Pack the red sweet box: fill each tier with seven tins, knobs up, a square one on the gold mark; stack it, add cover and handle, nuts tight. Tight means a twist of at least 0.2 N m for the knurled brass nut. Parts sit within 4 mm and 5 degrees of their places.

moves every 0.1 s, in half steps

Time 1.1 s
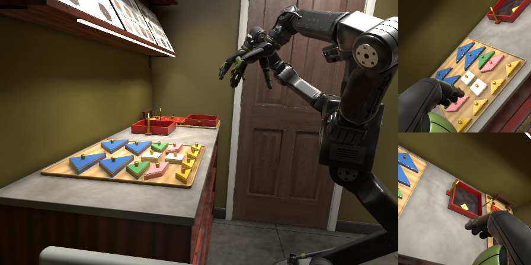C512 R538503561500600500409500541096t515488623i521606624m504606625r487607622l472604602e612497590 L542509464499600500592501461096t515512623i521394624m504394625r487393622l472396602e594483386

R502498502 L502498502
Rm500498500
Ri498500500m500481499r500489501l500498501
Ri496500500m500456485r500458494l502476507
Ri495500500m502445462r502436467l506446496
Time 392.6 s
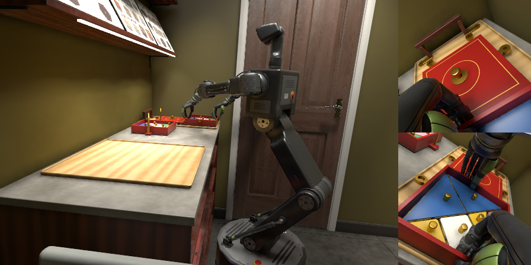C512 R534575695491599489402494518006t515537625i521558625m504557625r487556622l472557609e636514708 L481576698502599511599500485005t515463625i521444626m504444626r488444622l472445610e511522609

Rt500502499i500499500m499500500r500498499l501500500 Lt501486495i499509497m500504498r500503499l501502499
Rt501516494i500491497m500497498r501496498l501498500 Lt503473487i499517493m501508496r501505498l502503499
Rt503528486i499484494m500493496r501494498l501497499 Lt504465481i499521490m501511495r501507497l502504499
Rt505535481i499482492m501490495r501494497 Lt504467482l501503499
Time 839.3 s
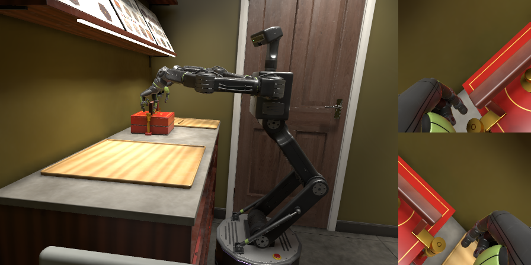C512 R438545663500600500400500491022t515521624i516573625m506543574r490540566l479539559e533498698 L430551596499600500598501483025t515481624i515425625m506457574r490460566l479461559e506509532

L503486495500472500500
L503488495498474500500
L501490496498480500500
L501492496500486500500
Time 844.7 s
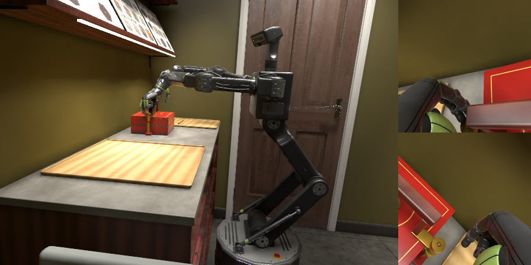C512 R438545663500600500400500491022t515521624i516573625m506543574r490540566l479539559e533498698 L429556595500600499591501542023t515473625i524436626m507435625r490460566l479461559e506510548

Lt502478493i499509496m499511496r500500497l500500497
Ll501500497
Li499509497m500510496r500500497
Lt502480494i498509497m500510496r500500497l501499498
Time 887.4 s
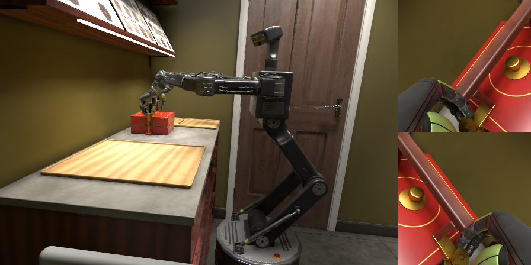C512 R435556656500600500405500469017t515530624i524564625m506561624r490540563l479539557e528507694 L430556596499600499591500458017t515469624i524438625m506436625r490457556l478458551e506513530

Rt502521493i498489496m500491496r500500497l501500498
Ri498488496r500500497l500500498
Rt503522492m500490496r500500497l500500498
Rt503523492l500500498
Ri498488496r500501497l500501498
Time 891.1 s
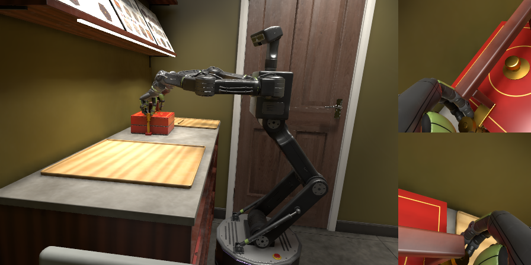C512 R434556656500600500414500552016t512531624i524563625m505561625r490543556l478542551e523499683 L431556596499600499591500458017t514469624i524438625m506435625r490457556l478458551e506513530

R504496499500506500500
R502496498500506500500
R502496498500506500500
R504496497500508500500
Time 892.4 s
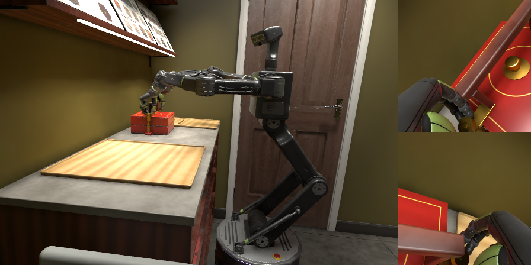C512 R434556656500600500412500547023t513527624i524566625m507565625r490543556l478542551e524499684 L431556596499600499591500458017t514469624i523438624m506436625r490457556l478458551e506513530

R502496498500468500500t502494500i499506500m500507500r500498506l500499503
R502498500500468500500t502497500i499503500m499504500r500499504l501498506
R504498499500466500500l501500503
R504498499500464500500r500498503l500500503
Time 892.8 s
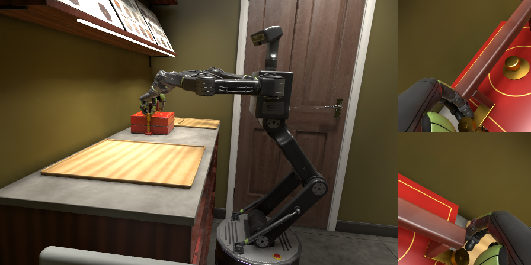C512 R434556656500600500403500524035t515522624i523572625m506572625r490541561l479540556e526500689 L431556596499600499591500458017t514468624i523438624m506435625r490457556l478458551e506513530

R502496498500464500500r500498504l500500502
R502496500500464500500
R502498500500466500500
R504498499500466502500r500501501l500500501
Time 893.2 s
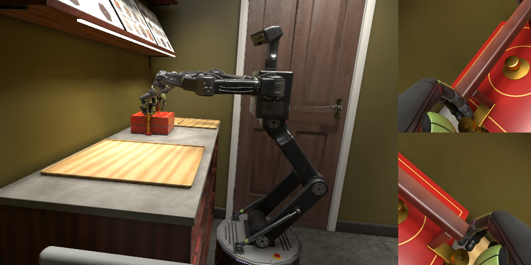C512 R435556656500600500400500498034t515522624i523572625m506572625r490539565l478540558e528503692 L431556596499600499591500458017t514468624i523438624m506435625r490457556l478458551e506513530

R504498497500468502500r500501501
R502498498500470500500r500501501e498510498
R502498498500472500500l501499501e495508495
R503494495500474500500
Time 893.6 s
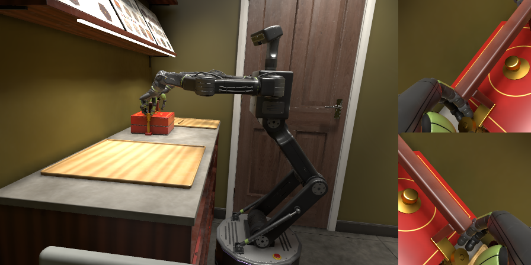C512 R434556656500600500403500478034t515522624i523572625m506572625r490540566l478540559e528505693 L431556597499600499591500458017t514469624i523438624m506436625r490457556l478458551e506513530

R504496497500484500500
hold
hold
R504498497
hold
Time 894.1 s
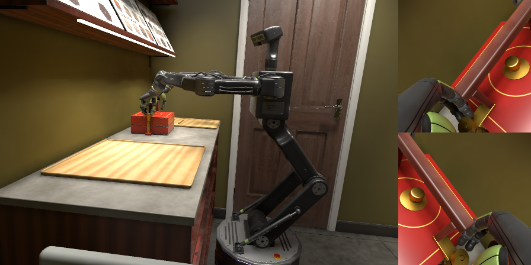C512 R435556655500600500405500468034t515522624i523572625m506572625r490540566l479539560e528506693 L431556596499600499591500458017t514468624i523438624m506435625r490457556l478458551e506513530

Lt498471487m499516493
R504498497
R506498497
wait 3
Rt500504500i500496500m500495500
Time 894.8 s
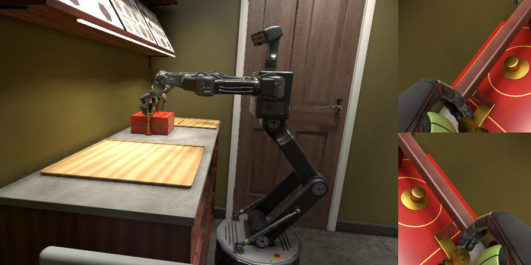C512 R435556655500600500405500468034t515522624i523572625m506572625r490540566l479539560e528506694 L431556597499600499591500458017t514468624i523438624m505436625r490457556l478458551e506513530

hold
Ri500496500
Rt500503500i500496500m500495500
Rt500503500i500496500m500495500
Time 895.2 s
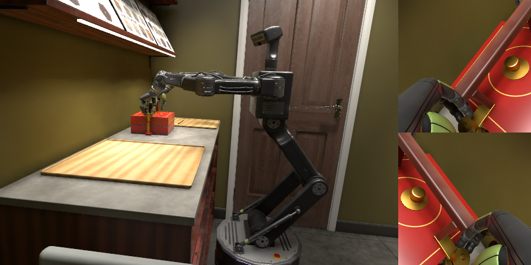C512 R435556655500600500405500468025t515526624i523567625m506566625r490540566l479539560e528506694 L431556597499600499591500458017t514468624i523438624m505436625r490457556l478458551e506513530

Rt500503500i500496500m500495500
Rt500503500i501500500m500501500
Rt500499500i500499500m500499499
Rt501512497i499494498m500493497r500500499l500500499
Rt502523492i498487496m499486495r500500497l500500497
Rt504532487i498483494m499483493l501500497
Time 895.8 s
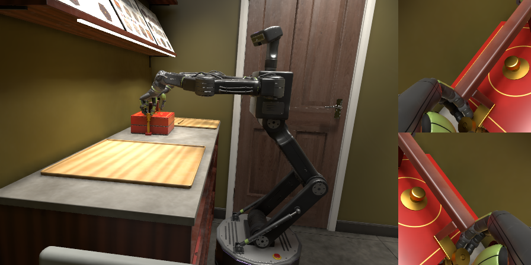C512 R435556655500600500405500468019t515530624i524564625m506563625r490540565l479539559e528506694 L431556597499600499591500458017t514468624i523438624m505436625r490457556l478458551e506513530

Rt504530487r500500497
Rt504531487m500484493r500500497l501501497
Ri497484494
Rt504530487r500500497
Rr500501497l500500498
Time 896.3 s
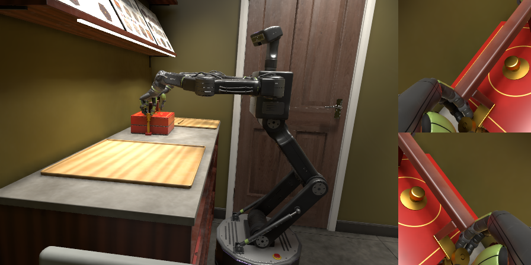C512 R435556656500600500405500468017t515531624i524564625m507563625r490540560l479540555e528506694 L431556597499600499591500458017t514468624i523438624m505436625r490457556l478458551e506513530

hold
Rr500501497l500500498
hold
hold
Rr500501499l500501499
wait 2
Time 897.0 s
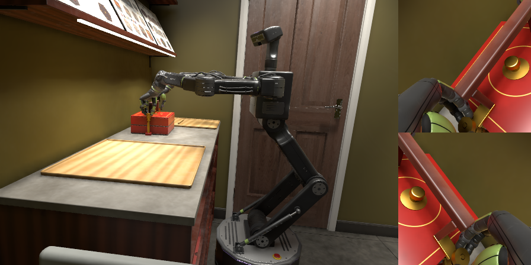C512 R435556656500600500405500468017t515531624i524564625m507563625r490542556l478541551e528506694 L431556597499600499591500458017t514468624i523438624m505436625r490457556l478458551e506513530

R504496497500502500500r499501499l500501499
R504496497500506500500
R504496497500510500500
R504496497500510500500
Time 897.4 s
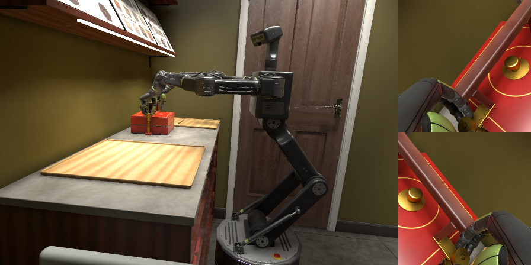C512 R435556655500600500404500472017t514531624i524563625m507563625r490543556l478542551e528505694 L431556597499600499591500458017t514468624i523438624m505436625r490457556l478458551e506513530

R504496497500510500500
R504496497500512500500
R504496497500512500500t507530488m498483492
R504496497502512500500
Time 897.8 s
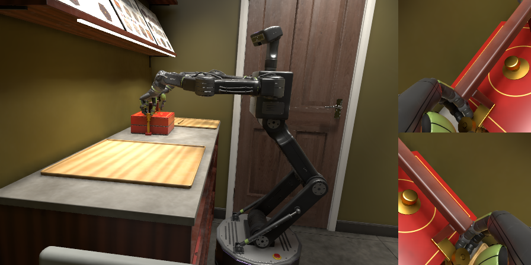C512 R435556655500600500402500480017t513531623i524563625m507563625r490543556l478542551e528504694 L431556597499600499591500458017t514468624i523438624m505436625r490457556l478458551e506513530

R504496497502514500500
R502496500500516500500 Lt498471488i499514495m500516492
R502496500500516500500
R504496499500516500500t510531487i497485495
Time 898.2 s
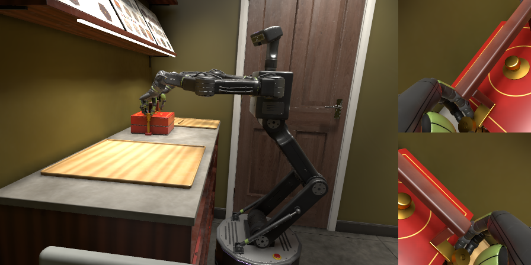C512 R435556655500600500400500492017t512531624i524562625m506563625r490543556l478542551e528503693 L431556596499600499591500458017t515468624i524438624m506436625r490457556l478458551e506513530

R504496499500514500500
R504496499500510500500
R504496499500506500500
R504496497500506500500
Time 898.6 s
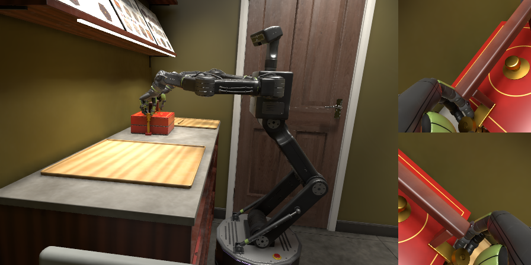C512 R435556655500600500400500498017t512531624i524563625m506563625r490543556l478542551e528503693 L431556596499600499591500458017t515469624i524438624m506436625r490457556l478458551e506513530

R504496497500508500500
hold
R502496500502506500500t511531486m499482491
R502496500502508500500
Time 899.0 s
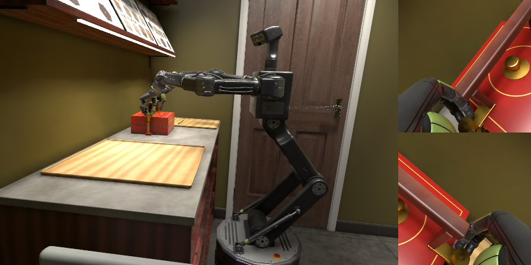C512 R435556655500600500400500502017t513531624i524562625m507563625r490543556l478542551e528502692 L431556596499600499591500458017t515469624i524438624m506436625r490457556l478458551e506513530

R504496499500508500500
R504496499500508500500
R504496499500508500500e496492491
R504496497500508500500t512531486i497484494
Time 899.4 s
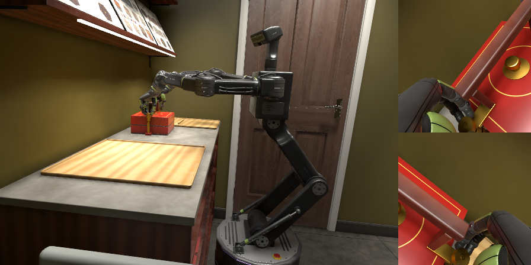C512 R435556655500600500400500506017t513531624i524563625m507563625r490543556l478542551e527501692 L430556596499600499591500458017t515469624i524438624m506436625r490457556l478458551e506513530

R504496497500508500500
R502496498500506500500
R504496497500506500500
R504496497500508500500
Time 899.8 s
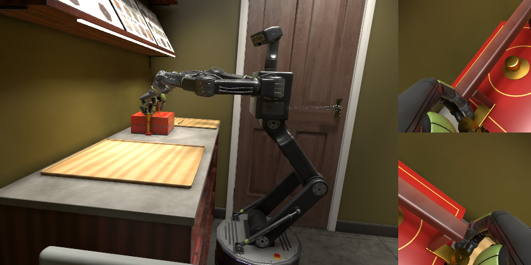C512 R435556656500600500401500511017t514531624i525563625m507563625r490543556l478542551e527500691 L431556596499600499591500458017t515469624i524438624m506436625r490457556l478458551e506513530

R504496497500508500500
R504496497502508500500
R504496497502508500500 Lt499470487
R504496497500508500500
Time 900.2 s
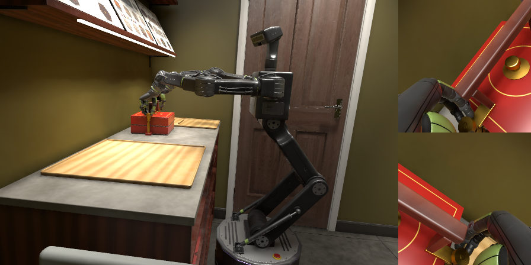C512 R435556656500600500401500515017t514531624i525563625m507563625r490543556l478542551e527500690 L431556596499600499591500458017t515469624i524438624m506436625r490457556l478458551e506513530

hold
R504496497500506500500t513531486i496484494
R504496497500508500500
R502496498500508500500
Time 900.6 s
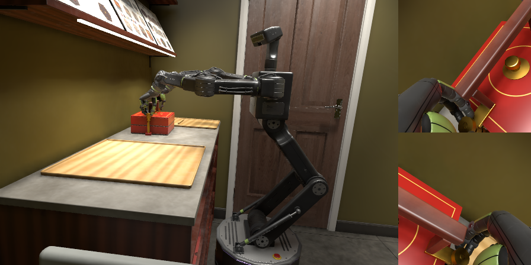C512 R435556656500600500402500519017t514531624i524563625m507563625r490543556l478542551e527500690 L431556596499600499591500458017t515469624i524438624m506436625r490457556l478458551e506513530

R504496497500508500500
R504496497500508500500
R502496498502508500500
R504496499502508500500
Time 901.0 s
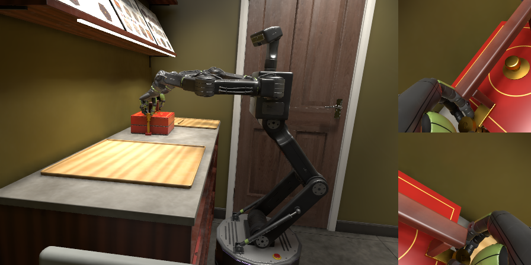C512 R434556655500600500403500524014t524533623i524562625m506563625r490543556l478542551e526500689 L430556596499600499591500458017t515469624i524438624m506436625r490457556l478458551e506513530

R504496501500508500500t500527488m499482491
R504496501500508500500
R504496501500512500500t498527489
R504496501502516500500
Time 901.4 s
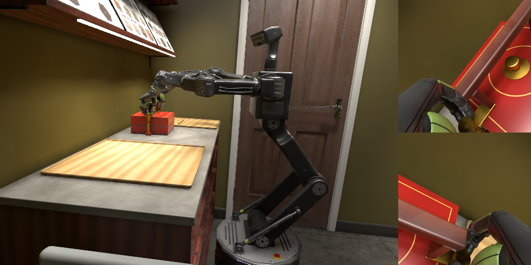C512 R434556655500600500405500530015t523532623i524561625m507563625r490543556l478542551e526499688 L430556596499600499591500458017t515469624i524438624m506436625r490457556l478458551e506513530

R504496501502514500500
R505496503500510500500t499528488i498487495
R505496503500508500500
hold
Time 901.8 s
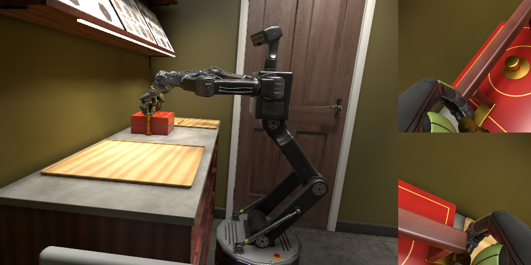C512 R434556655500600500407500536015t521532624i524561625m507564625r490543556l478542551e525499686 L430556596499600499591500458017t515468624i524438624m506436625r490457556l478458551e506513530

R505496503502506500500t499528488
R505496503500508500500
R505496503500512500500t498528488
R505496503502514500500
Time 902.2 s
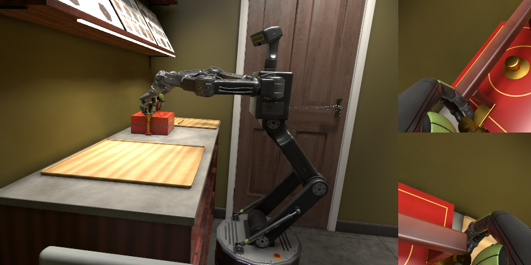C512 R434556655500600499409500541015t519532624i524561625m507564625r490543556l478542551e524499685 L430556596499600499591500458017t515468624i524438624m506436625r490457556l478458551e506513530

R505496505502516500500
R505496505500516500500
R505496505500514500500t499528488i498488496m498479490
R505498505502514500500
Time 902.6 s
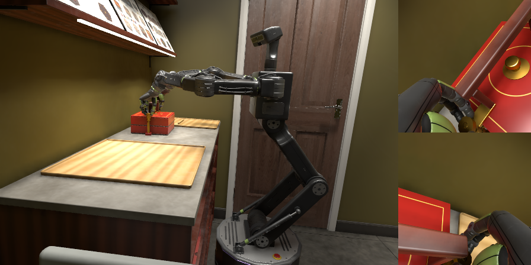C512 R434556654500600499413500550015t517532624i524560625m507565626r490543556l478542551e523499683 L430556596499600499591500458017t515469624i525438624m506436625r490457556l478458551e506513530

R505498507502510500500
R505498507500508500500
Li496515495
R505498507502506500500i497491496m499478489
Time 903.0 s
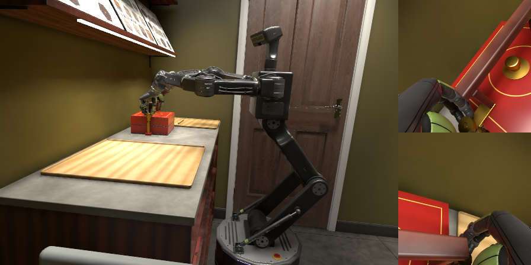C512 R434556654500600499415500553015t516532624i524559625m506565626r490543556l478542551e523499682 L431556596499600500591500458017t515468624i523438625m506436625r490457556l478458551e506513530

R507496507502506500500
hold
R506498509500504500500
R506498509500506500500
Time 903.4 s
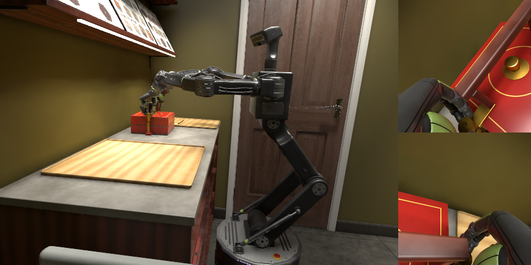C512 R434556654500600499416500555016t515532624i523560624m507565626r490543556l478542551e523499682 L431556597499600500591500458017t515468624i522438625m506436625r490457556l478458551e506513530

hold
R505496507502506500500
hold
hold
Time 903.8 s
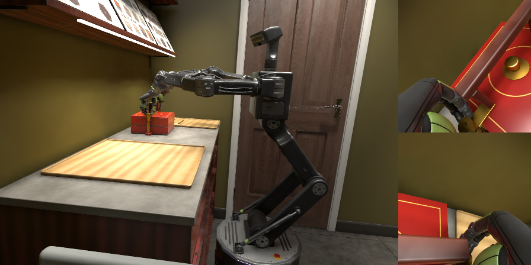C512 R434556654500600500418500557016t515532624i523560624m507565626r490543556l478542551e522499681 L431556597499600500591500458017t515469624i522438625m506436625r490457556l478458551e506513530

hold
R504496499500500500500
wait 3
R504496499500500500500
hold
hold
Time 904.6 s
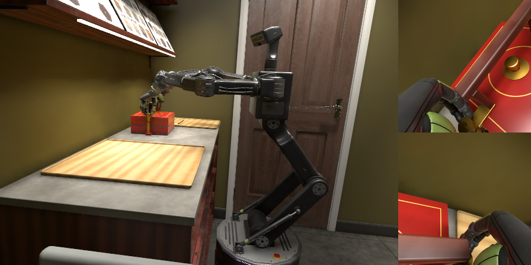C512 R434556654500600499417500556016t514532624i523560624m507565626r490543556l478542551e522499681 L431556597499600499591500458017t515469624i522438625m506436625r490457556l478458551e506513530

hold
R504496499500500500500t504528488i499491497m498477488
hold
hold
R504496499
